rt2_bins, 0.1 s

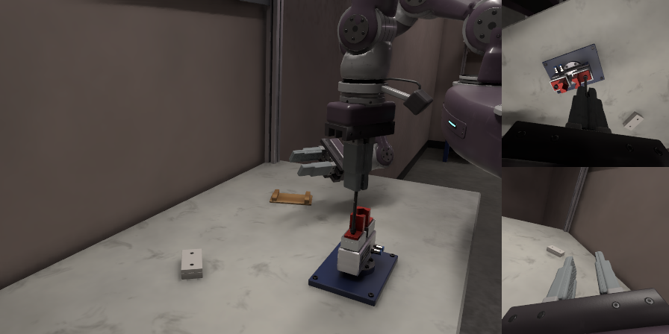R 413 -115 136, 68 73 5, 61 -60 51, 32. L 278 99 179, -1 0 -100, 66 75 0, 4. Base. Camera 238 702 378, 32 -90 -29, -94 -33 0

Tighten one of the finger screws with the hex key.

0 128 128 128 128 128 128 169 128 129 128 128 128 83 255 128 128 128
